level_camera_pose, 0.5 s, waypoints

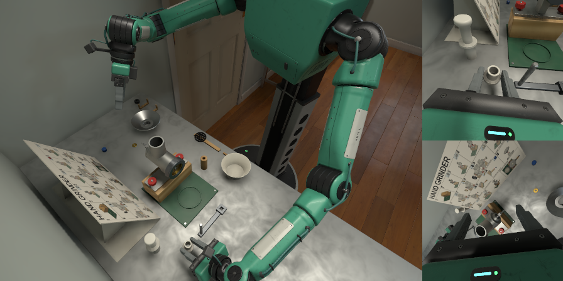R -284 519 589, -20 89 -41, -23 37 90, 93. L -58 809 223, -69 48 54, 65 10 75, 35. Base. Camera 864, 1 77 63, 100 -2 0
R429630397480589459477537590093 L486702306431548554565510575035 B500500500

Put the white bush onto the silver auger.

L479668316422547541562567541025
